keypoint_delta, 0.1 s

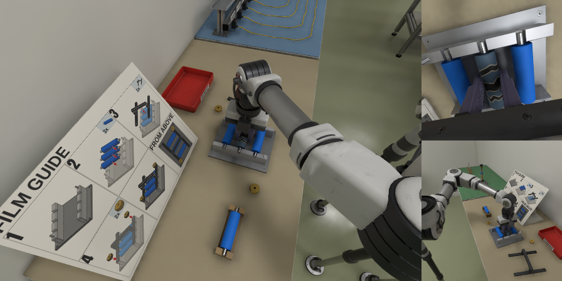R 82 534 379, 0 100 0, 94 0 -34, 25. Base. Camera 576, -3 82 56, 100 4 0

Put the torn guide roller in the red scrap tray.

R500496500522501492476501509 B500500500
